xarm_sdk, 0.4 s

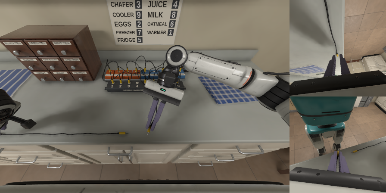R 314 -23 75, -53 29 -80, 44 90 4, 8. L 306 582 50, -1 71 -71, -100 -2 0, 17. Base. Head 0 50. Camera 147 0 451, 64 0 -77, 0 -100 0
right.set_servo_cartesian([313.9, -23.3, 75.0, 177.2, -37.1, 155.7])
right.set_gripper_position(56)
left.set_servo_cartesian([305.6, 581.7, 50.2, 179.8, 45.1, -89.3])
left.set_gripper_position(111)
base.move(0.0, 0.0, 0.0)
head.move(-0.1, 50.0)

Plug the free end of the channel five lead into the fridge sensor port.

right.set_servo_cartesian([371.3, -51.8, 134.1, 174.3, -20.8, 161.8])
right.set_gripper_position(0)
left.set_servo_cartesian([305.6, 581.8, 50.1, 179.8, 45.1, -89.3])
base.move(-0.1, 0.0, 0.0)
